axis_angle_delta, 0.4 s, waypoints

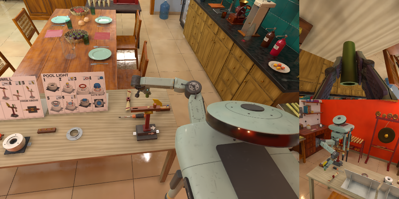R 810 180 105, 40 -41 -82, 71 70 0, 27. Base. Camera -105 362 1020, 67 -15 -73, -15 -99 7

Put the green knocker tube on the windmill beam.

position: -5.2 0.3 8.5; rotation: 0.07 0.23 0.97 23.5; gripper: 0.1
base: 0.0 0.0 0.0
